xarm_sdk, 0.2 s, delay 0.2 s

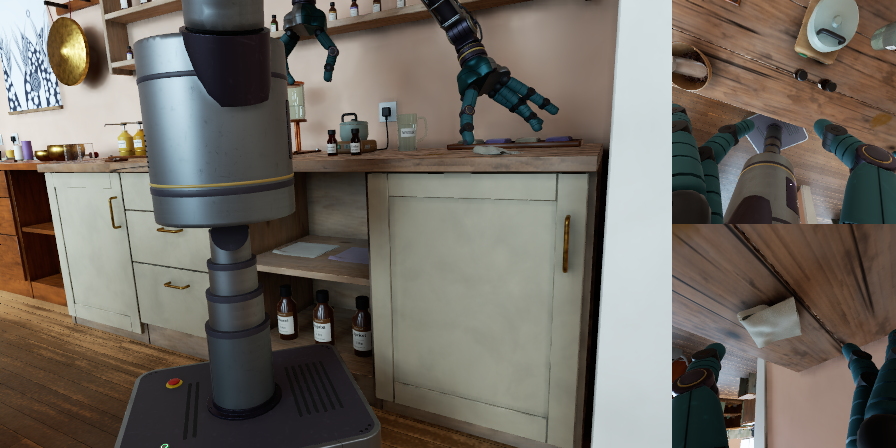R 808 19 970, 13 -46 -88, 99 7 11, 202, tips 0 -119 232, 37 165 206, 0 117 235, -37 164 207. L 335 477 1187, 1 1 -100, 90 -43 0, 104, tips 0 68 232, 37 -160 210, 0 -65 234, -37 -164 207. Camera -14 -1203 992, 24 95 -20, 97 -25 -5
right.set_servo_cartesian([808.5, 18.7, 969.6, 173.0, 27.4, 90.6])
right.set_gripper_position(850)
right.move_thumb(0.0, -119.3, 231.7)
right.move_index(36.8, 164.6, 206.1)
right.move_middle(0.0, 117.2, 234.7)
right.move_ring(-36.8, 164.1, 206.7)
left.set_servo_cartesian([335.5, 476.9, 1187.1, 179.7, -0.6, 64.7])
left.set_gripper_position(439)
left.move_thumb(0.0, 67.6, 231.8)
left.move_index(36.8, -160.4, 210.0)
left.move_middle(0.0, -64.8, 234.4)
left.move_ring(-36.8, -163.8, 206.8)

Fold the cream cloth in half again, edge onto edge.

right.set_servo_cartesian([814.6, 27.5, 960.0, 176.1, 42.3, 101.1])
right.move_thumb(0.0, -119.4, 232.1)
right.move_index(36.9, 165.5, 205.6)
right.move_middle(0.0, 117.3, 234.8)
right.move_ring(-36.9, 164.1, 206.7)
left.set_servo_cartesian([335.4, 476.7, 1187.1, 179.7, -0.5, 64.7])
left.move_thumb(0.0, 68.1, 231.7)
left.move_index(36.9, -165.5, 205.2)
left.move_middle(0.0, -65.1, 234.4)
left.move_ring(-36.9, -163.4, 206.7)
